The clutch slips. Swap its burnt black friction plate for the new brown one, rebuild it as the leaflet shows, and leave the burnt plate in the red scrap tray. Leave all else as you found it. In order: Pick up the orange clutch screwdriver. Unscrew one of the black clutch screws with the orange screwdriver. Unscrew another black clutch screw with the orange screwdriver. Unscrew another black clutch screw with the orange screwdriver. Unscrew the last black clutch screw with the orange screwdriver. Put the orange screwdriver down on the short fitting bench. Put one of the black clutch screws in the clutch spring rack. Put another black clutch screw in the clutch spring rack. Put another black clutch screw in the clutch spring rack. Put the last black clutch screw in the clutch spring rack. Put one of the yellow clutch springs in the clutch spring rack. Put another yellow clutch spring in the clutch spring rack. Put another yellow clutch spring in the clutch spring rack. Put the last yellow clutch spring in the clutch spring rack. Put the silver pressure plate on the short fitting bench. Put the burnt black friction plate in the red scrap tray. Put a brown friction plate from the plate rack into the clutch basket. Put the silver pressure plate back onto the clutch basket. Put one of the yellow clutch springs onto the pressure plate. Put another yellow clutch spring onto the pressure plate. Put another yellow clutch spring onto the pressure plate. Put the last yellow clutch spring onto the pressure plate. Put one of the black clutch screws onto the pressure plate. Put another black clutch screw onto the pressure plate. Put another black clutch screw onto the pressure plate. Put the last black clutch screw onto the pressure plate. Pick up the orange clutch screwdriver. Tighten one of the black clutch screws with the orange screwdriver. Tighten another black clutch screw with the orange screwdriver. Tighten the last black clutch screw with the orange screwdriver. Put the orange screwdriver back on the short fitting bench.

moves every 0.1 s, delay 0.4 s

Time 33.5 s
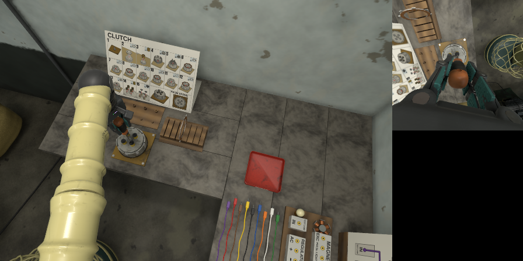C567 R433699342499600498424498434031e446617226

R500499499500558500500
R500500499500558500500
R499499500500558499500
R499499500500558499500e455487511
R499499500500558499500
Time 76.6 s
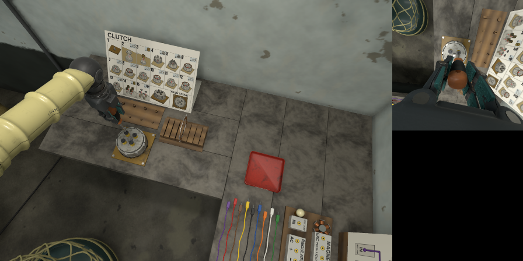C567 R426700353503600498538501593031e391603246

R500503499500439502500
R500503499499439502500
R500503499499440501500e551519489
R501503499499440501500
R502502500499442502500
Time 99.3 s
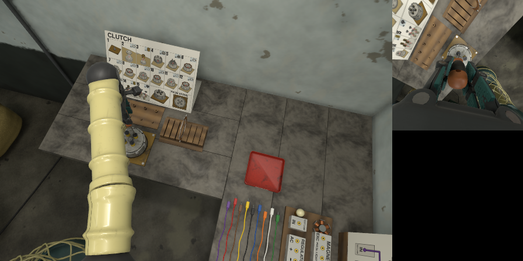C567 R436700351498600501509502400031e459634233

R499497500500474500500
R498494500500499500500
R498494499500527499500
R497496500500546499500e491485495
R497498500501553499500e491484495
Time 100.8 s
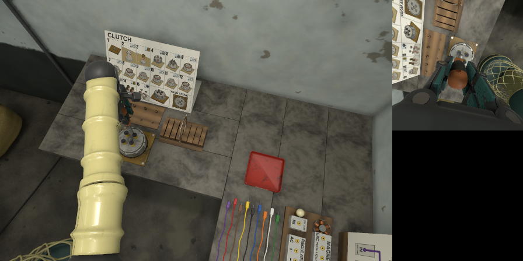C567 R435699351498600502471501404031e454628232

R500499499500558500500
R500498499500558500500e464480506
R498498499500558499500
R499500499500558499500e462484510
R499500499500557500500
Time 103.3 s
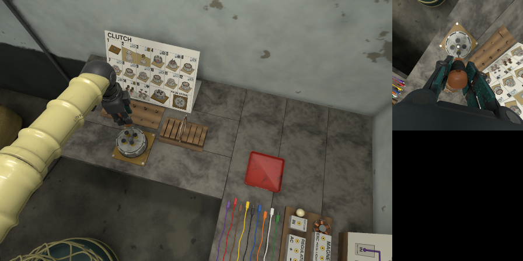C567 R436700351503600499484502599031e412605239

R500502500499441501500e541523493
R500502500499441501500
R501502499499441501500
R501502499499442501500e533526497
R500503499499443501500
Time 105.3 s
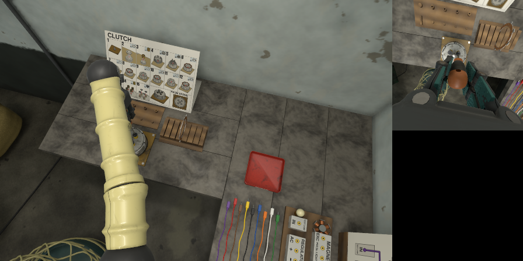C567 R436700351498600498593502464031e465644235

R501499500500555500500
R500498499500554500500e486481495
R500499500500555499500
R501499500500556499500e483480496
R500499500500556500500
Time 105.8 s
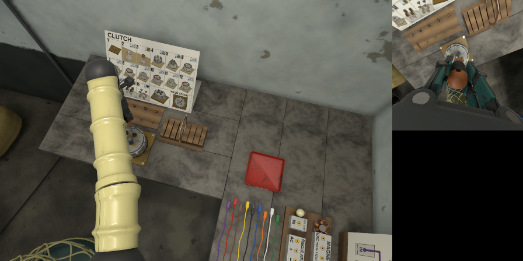C567 R435699351498600500546501411031e461637233

R500499499500555500500
R499499499500556499500e476478499
R499498499500557499500
R500499499500557500500
R500499499500557500500e469479503
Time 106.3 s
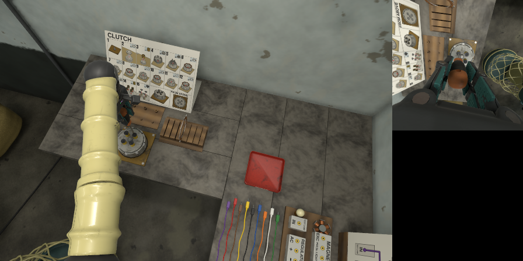C567 R436698351499600502457501410031e452626232

R499499499500558499500
R499499499500558499500e464481507
R499499500500558499500
R499499500500558500500
R499499500500557500500e461487511
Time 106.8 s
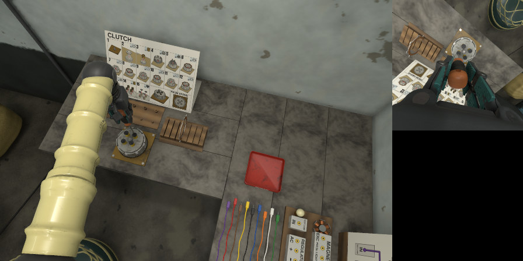C567 R436698351501600502400501505031e437614232

R499499499500558499500
R499499499500558499500e460492512
R498500500500557499500
R500502500500547500500
R501505501500524500500
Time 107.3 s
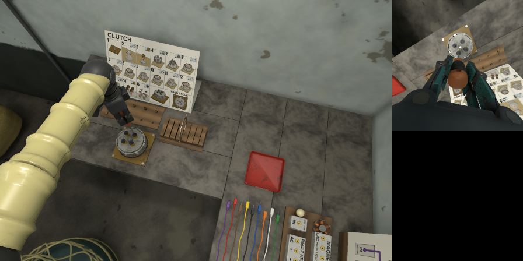C567 R436698350502600499458501591031e417605237

R502506501
R502504500500501500500
hold
hold
hold
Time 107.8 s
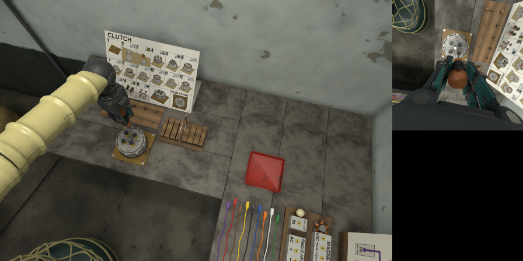C567 R435699350501600498542502591031e399603243

R500502500499474500500
R500503501499450500500e537504489
R501503500500440500500
R501503500500440501500
R499503501499440501500e545513487
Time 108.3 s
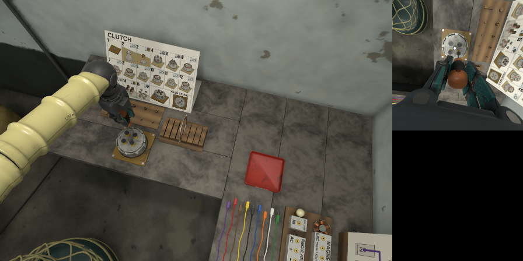C567 R436700351501600498543501590031e399603244

R498503501499440501500
R499503500500439501500
R500503499500439502500e545521489
R500503499499439502500
R501502499499444502500
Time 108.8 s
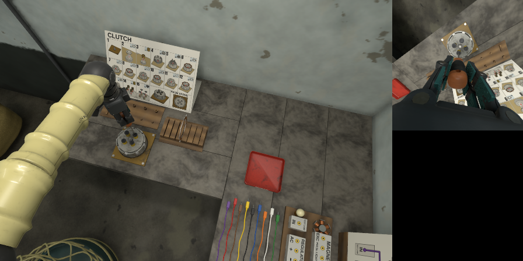C567 R436700351504600500455502589031e419606237

R500498499500464501500e526515495
R499494498500490501500
R495493496500519500500
R490495494500540499500
R485497493500550499500
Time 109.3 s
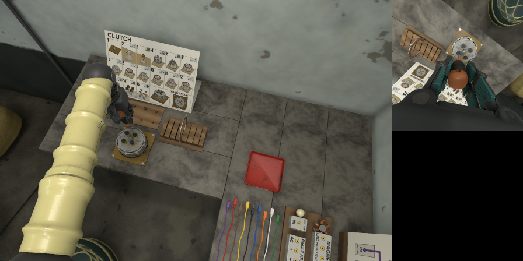C567 R436700351502600503401502490031e439616232

R485498493500552500500e462478501
R487499493500552500500e462481502
R488499492500552500500
R486498492500552500500
R487498493500551500500
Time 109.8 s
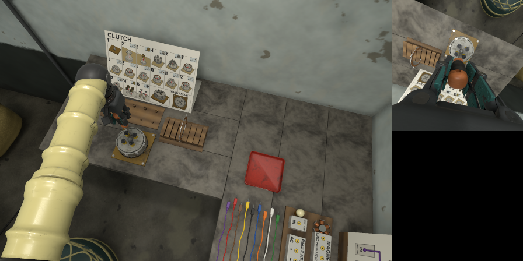C567 R432698348502600502404502529031e431610231

R492499496500552500500e457489508
R497500498499552500500e460494512
R499502500499552500500
R498505500500548499500
R498508499500530499500
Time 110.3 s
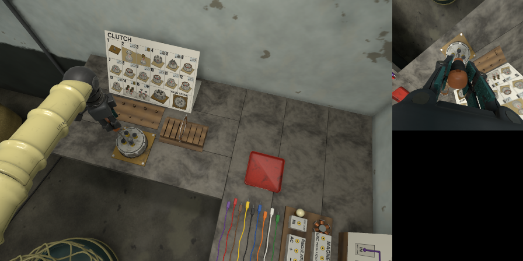C567 R425698344503600500471501596031e408600232

R498510498500511499500
R499508498
Re505501500
hold
hold
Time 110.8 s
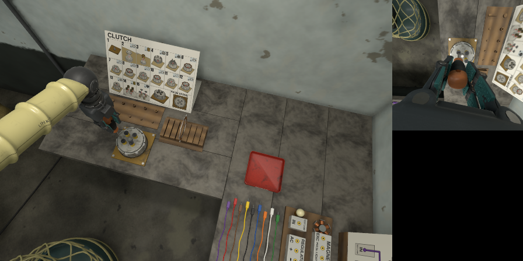C567 R424700344502600497552502585031e388598239

R500504500499475500500
R500505500499450500500
R501505500500440500500
R501505501500438501500e555508484
R500505501500438501500e558512486
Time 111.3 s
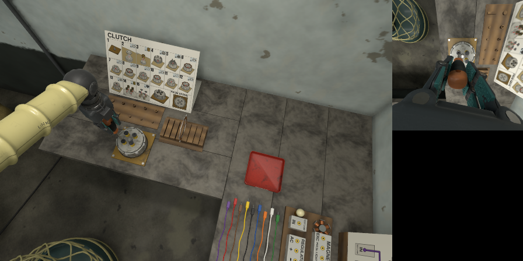C567 R424701344502600498554501584031e389598239

R501505501499439501500e557515487
R501505500500439502500
R500505499500439502500
R500505500499439502500
R500505500499439501500e549528495
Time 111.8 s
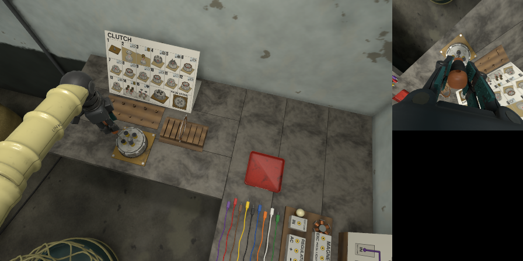C567 R424701344505600501456502590031e411600232

R501505500499440502500e548531497
R502505500499442502500e543531498
R501505500499443502500e538531501
R501505501499442501500e534530503
R501505501499442502500e530529504
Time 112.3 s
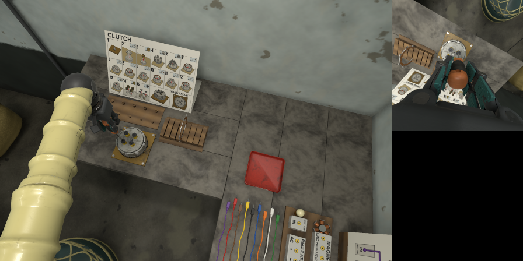C567 R423701344503600503400503499031e435610227

R501505501499442502500e527529505
R500505501499443501500e523528506
R500505501499444501500e520527507
R500504501499445501500e517525507
R500505500499445501500e515523507
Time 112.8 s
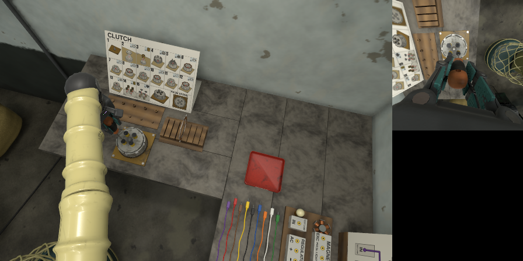C567 R424701344499600502453501412031e453624227

R500505500499444501500e514522508
R500505500499444501500e512521508
R500503500499450501500e509518507
R501498500499470500500
R501494500499494500500
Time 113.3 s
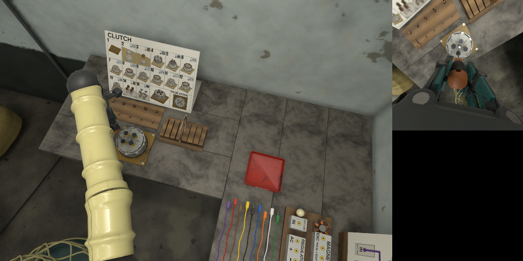C567 R424701344498600500542501409031e462636230

R500494499499523500500
R499496499500545500500e493486495
R500498500500554500500e492484493
R501499500500555500500
R501498500500555499500e487480493
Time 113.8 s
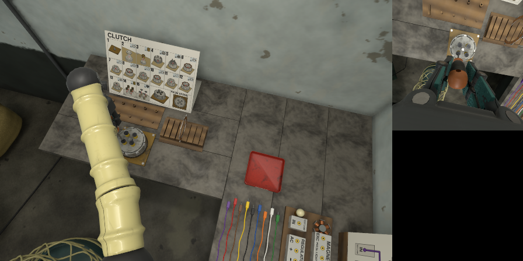C567 R424700344498600497593500463031e465642233

R500498500500555499500
R500499500500555500500
R500499500500556500500e482478494
R500499500500555499500
R500499500500555499500e477476496
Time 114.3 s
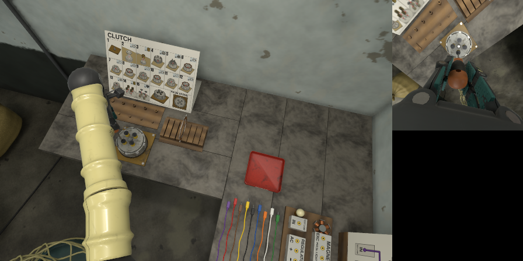C567 R424699344497600499524500403031e460633229

R500499500500556499500
R500499500500557499500
R500499500500557500500e468476499
R499499499500557500500
R500499499500558499500e462477503
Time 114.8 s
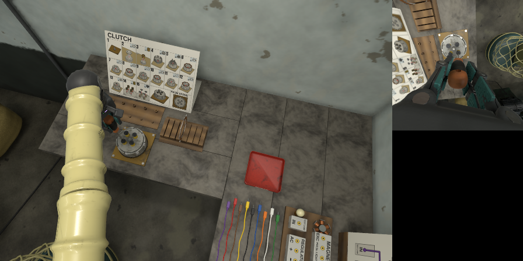C567 R425699344498600502428500430031e449621227

R499499499500558499500
R498499499500558499500
R499499499500557499500e454483509
R499499500500558499500
R500500500500558500500
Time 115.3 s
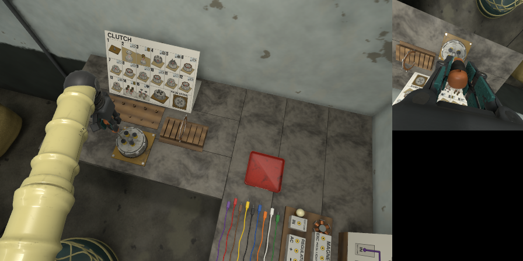C567 R425699344501600503405500531031e431608227

R499500501500557500500e454493514
R499499500500558499500
R499501500500543499500
R498506499500519499500
R499508498500504500500
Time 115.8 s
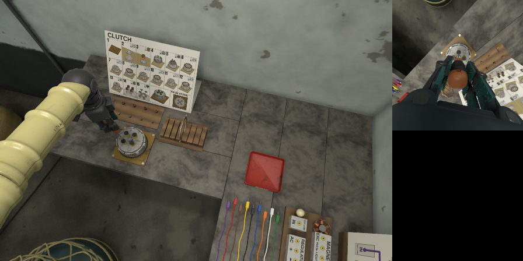C567 R425699344503600500483501599031e406599233

hold
R499502500500500500500
R499502500
hold
R500502500500484500500e516501496
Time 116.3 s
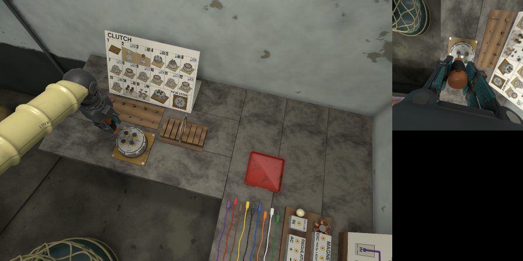C567 R424701344503600498542501591031e391598238

R500502500499461500500
R500502500499446501500
R501502500500441501500e553508485
R500502500500440501500
R500503500500441501500
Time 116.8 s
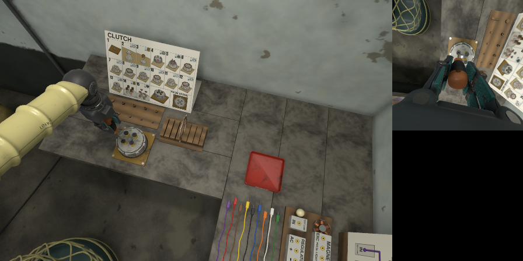C567 R424701344504600498535500594031e393598237

R500503500500440501500e553519489
R500503500500440501500
R501503500500441501500e550524492
R500503500500441501500
R501503500499441501500
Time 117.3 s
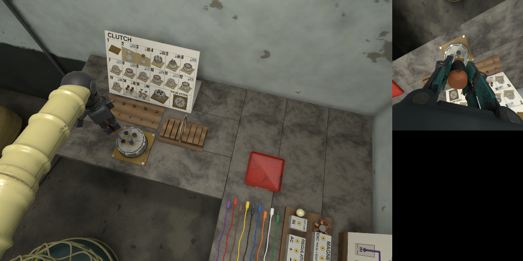C567 R424701344504600501445501584031e417602230

R501503500499440501500e541530499
R501503500499441501500
R501502500499443501500
R501502501499443501500e530530504
R500503501499443501500
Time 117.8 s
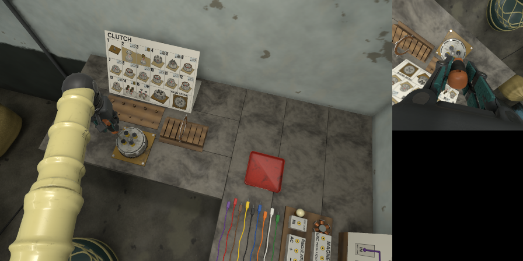C567 R424701344501600503402502479031e440613226

R501503500499444501500
R500503500500443501500e521526506
R500503500499443501500
R501503501499444501500
R500502501499444501500e514523508
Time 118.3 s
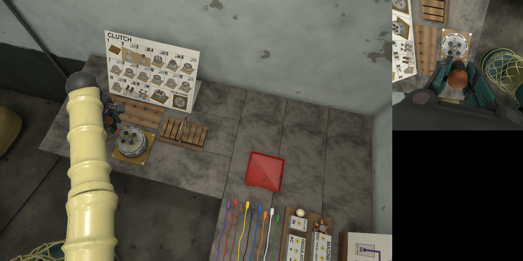C567 R424701344499600502460501408031e455627228

R499502500499443500500
R500501500499449500500
R500497500500469501500
R501493499500494500500e502503500
R500493499500523500500e498495497
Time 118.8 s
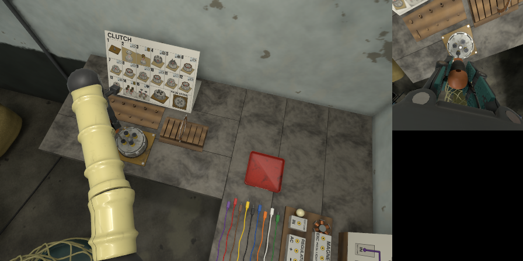C567 R424701344498600498567500426031e464639231

R499496500500545500500e493487495
R499499500500554500500e490482494
R500499500500555500500
R501500500500555500500
R500500500500555500500e486480494
